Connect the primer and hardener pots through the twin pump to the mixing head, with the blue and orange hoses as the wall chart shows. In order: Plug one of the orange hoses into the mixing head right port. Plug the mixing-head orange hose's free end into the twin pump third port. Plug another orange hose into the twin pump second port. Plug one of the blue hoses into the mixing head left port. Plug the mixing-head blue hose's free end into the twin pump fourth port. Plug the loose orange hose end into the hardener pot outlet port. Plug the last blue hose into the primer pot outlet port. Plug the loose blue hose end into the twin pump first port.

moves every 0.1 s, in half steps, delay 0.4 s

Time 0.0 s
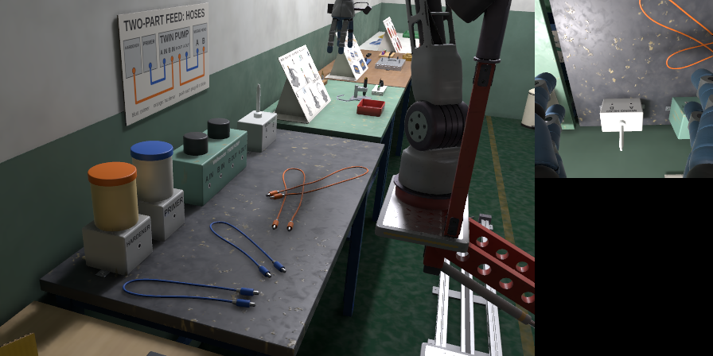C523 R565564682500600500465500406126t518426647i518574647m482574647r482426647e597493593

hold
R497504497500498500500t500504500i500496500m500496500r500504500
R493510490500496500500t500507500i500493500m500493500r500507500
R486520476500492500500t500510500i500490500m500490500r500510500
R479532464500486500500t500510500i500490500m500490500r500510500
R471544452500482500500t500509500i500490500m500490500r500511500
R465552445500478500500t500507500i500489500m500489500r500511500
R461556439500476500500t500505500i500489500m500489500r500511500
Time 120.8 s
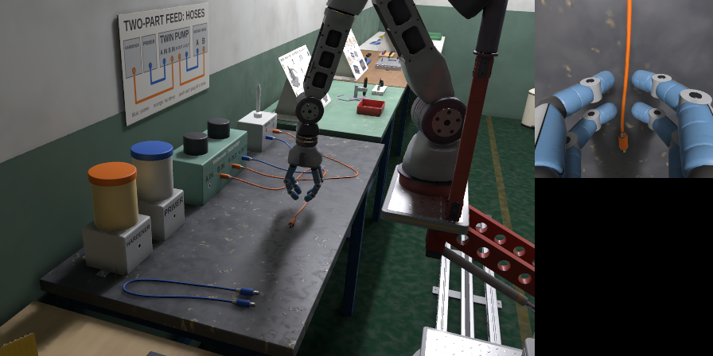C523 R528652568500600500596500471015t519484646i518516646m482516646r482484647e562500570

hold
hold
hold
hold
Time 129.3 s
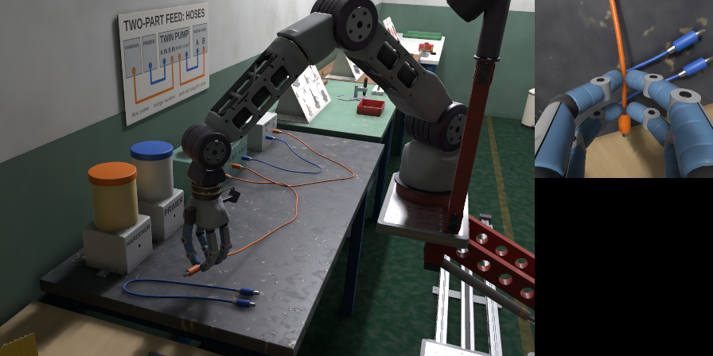C523 R471645474499600499573500432001t518492648i518509648m482510647r482490646e538529515

R480502511498538504500
R479502513499538502500
R479502513499538502500
R480504515499540502500
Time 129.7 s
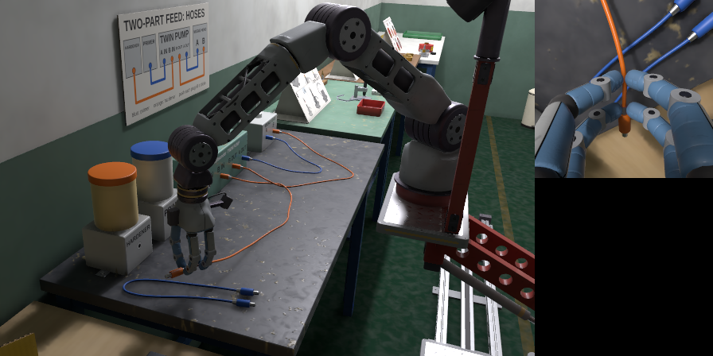C523 R464646473497600498553500415001t518492648i518509648m482510647r482490646e536532514

R483504519499540502500
R486506522499538502500
R489506526499538502500
R492508527499538502500
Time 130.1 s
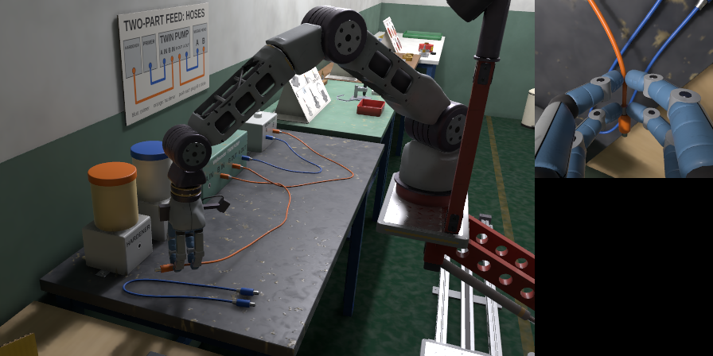C523 R460646476495600498528500404001t518492648i518509648m482510647r482490646e534534516

R493508530501540503500
R492508532501540503500
R491506529499538502500
R490506528500534500500
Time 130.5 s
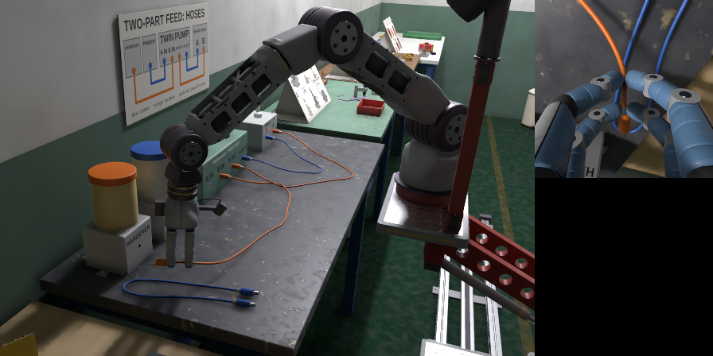C523 R458647481494600499504499400001t518492648i518509648m482510647r482490646e533534518

R487504525502528501500
R483504523502520501500
R479504517500514500500
R479502513
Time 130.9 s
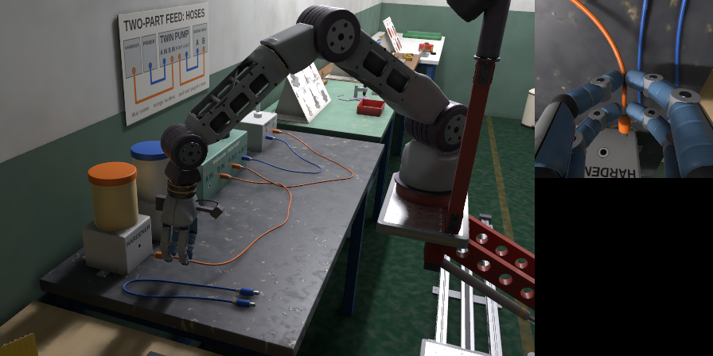C523 R456649487493600501475500403001t518492648i518509648m482510647r482490646e532534520

R481502509
R486500507
R488500503
hold
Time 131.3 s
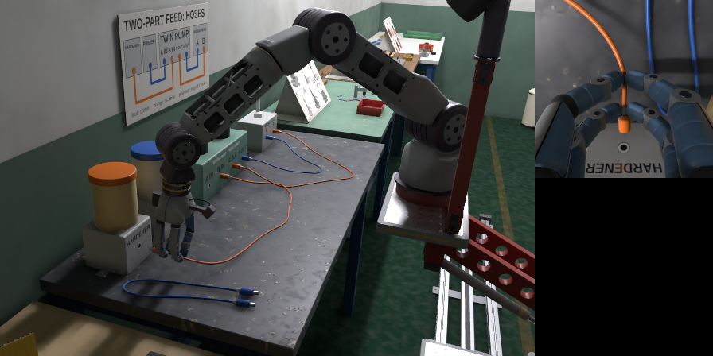C523 R452650490493600502467500406001t518492648i518509648m482510647r482490646e529536522

hold
R500500500
hold
hold
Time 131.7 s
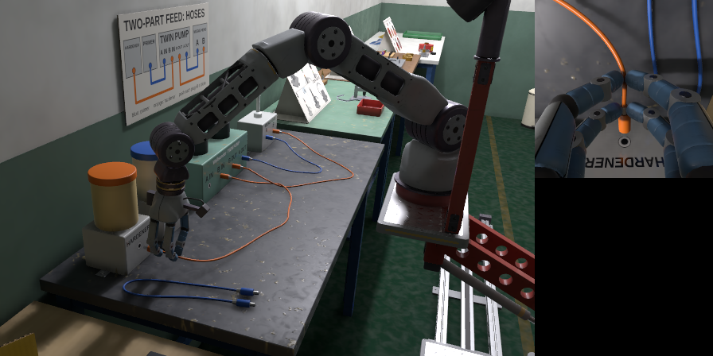C523 R450650491493600502467500406001t518492648i518509648m482510647r482490646e528538522

R497500501
hold
R494498504
R494498504
R491498505
R492500503
R492500503500502500500
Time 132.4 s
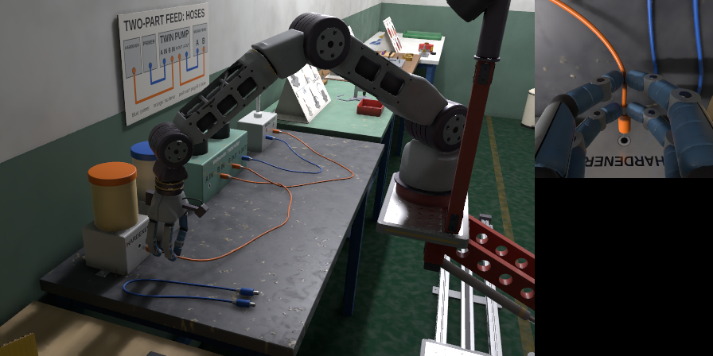C523 R449649492493600502467500406001t518492648i518509648m482510647r482490646e528538522

R492500503
hold
R497500503
R497500501
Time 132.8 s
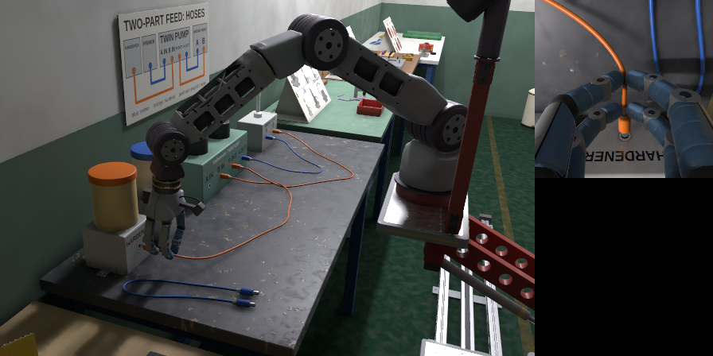C523 R448649492493600502467500406001t518492648i518509648m482510647r482490646e527539523

hold
Ri500489496m500493497
Rt500509496i500488495m500492496r500508496
Rt500510496i500486494m500490496r500510496
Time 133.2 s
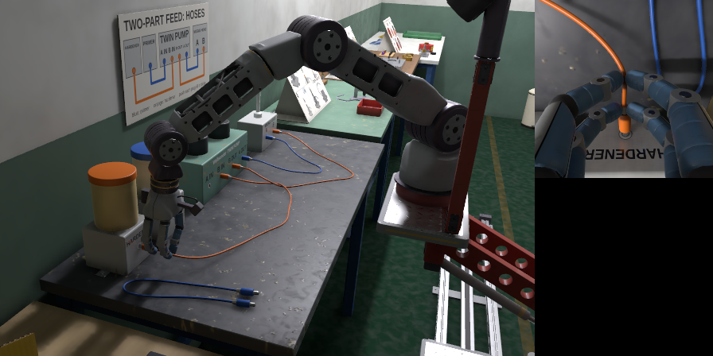C523 R447649493493600502466500406001t518492648i518509648m482510647r482490646e527539523

Rt500511495i500484493m500489495r500511495
R497500501t500512495i500483493m500487495r500512495
R495500502t500512494i500482492m500487494r500513494
R492500503
R490498502i500483492
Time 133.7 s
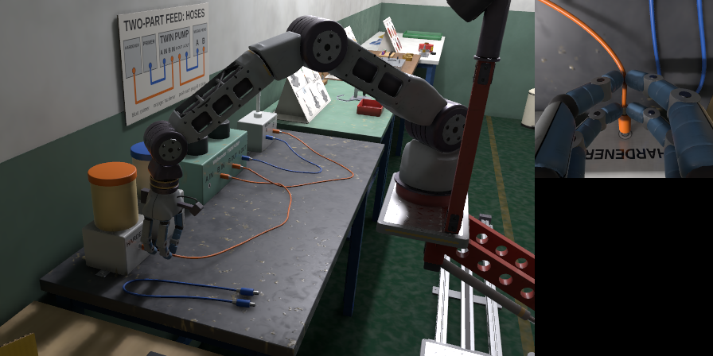C523 R447649493493600502466500406001t518492648i518509648m482510646r482491646e527539523

R489498504
R488498503
R487500505
R487500505
R489500506
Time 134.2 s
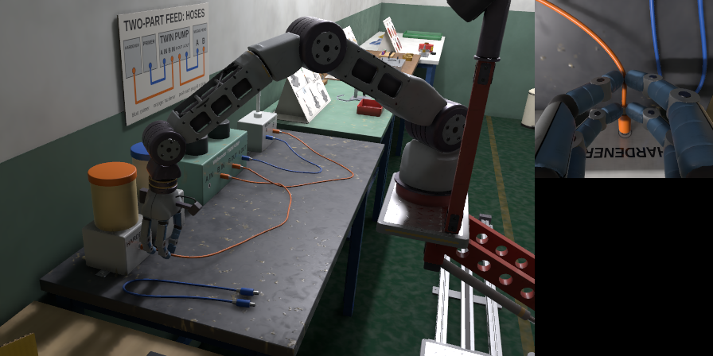C523 R446649493493600502466500406001t518492648i518509648m482509646r482491646e526540523

hold
hold
R497500503
R499500502
